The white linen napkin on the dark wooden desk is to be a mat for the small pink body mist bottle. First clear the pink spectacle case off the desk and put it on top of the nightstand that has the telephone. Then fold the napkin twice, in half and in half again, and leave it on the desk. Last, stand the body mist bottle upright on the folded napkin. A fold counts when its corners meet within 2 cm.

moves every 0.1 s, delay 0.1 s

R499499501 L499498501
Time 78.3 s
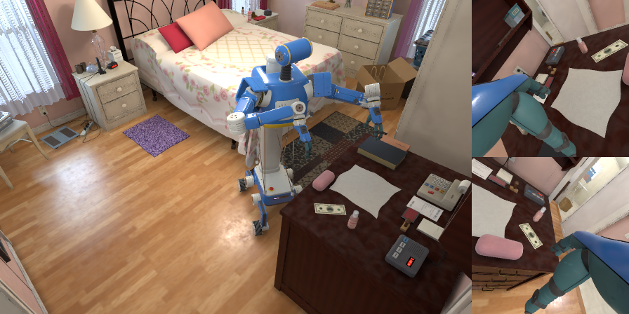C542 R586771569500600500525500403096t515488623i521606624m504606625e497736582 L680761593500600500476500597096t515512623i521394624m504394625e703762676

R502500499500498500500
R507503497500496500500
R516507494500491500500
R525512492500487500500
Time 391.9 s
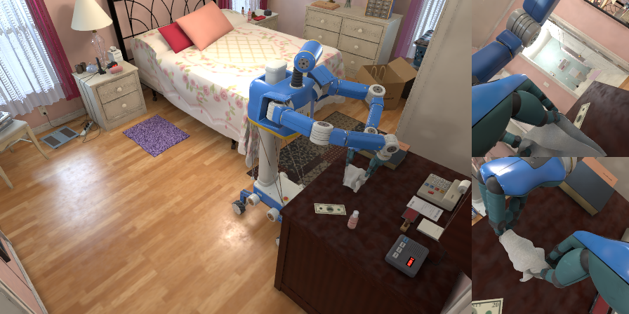C542 R666791540453582467552556565001t516540623i521556625m505555624e599730551 L647790560466575443560564548000t513461625i517448626m506455562e706748672

hold
hold
hold
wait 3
R482489484 L482489484
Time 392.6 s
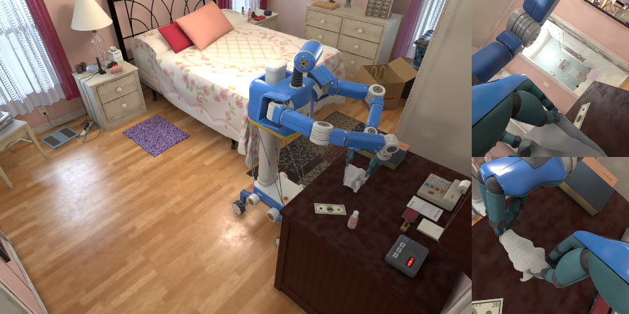C542 R666791540453582467552556565001t516540623i521556625m505555624e599730551 L647790560466575443560564548000t513461625i517448626m506455562e706748672

R471484474 L471485473
R495507496e500504500 L495507497501500501500
R531539533501500499500e537522523 L533538533
R553552554503500498500 L555551554501500502500
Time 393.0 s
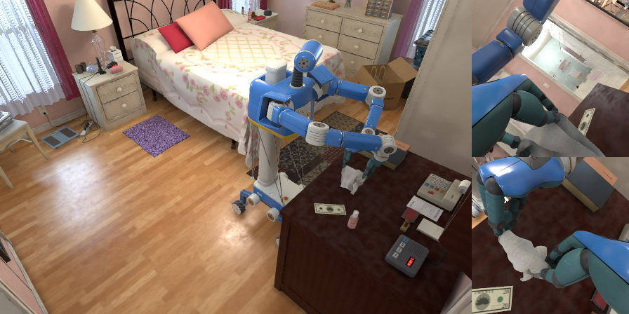C542 R661789535453582468552555565001t516540623i521556625m505555624e594728548 L641789555466575443560564549000t513461625i517448626m506455562e704747666

R552544552505500495500 L553544552501500503500
R534527535505501494500 L535529536
R514513518504501494500 L516515518
R501503504 L502503505
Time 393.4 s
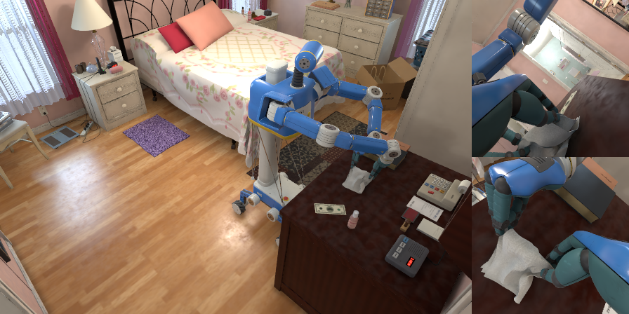C542 R680807554457586473555549567001t516540623i521556625m505555624e609741560 L661807574464575444557565550000t513461625i517448626m506455562e707758686

R497500499
R498499499501500499500
hold
hold
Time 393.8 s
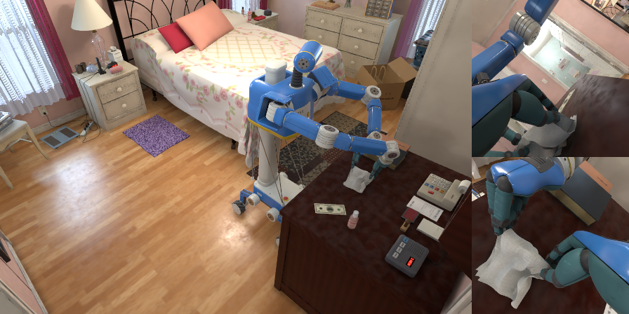C542 R681809554460588475557546568001t516540623i521556625m505555624e609742560 L662808575464575445558565550000t513461625i517448626m506455562e707758687

hold
hold
R498497500
hold
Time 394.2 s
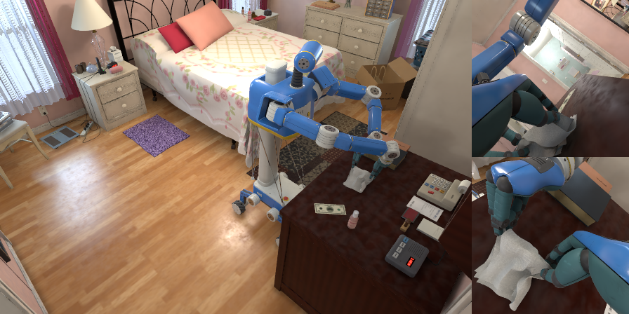C542 R681809555460588475557546568001t516540623i521556625m505555624e609742560 L662808575464575444558565550000t513461625i517448626m506455562e707758687

hold
hold
R498499501501500499500
R498499501502500498500 L499499500
R498499500502500497500 L499500501
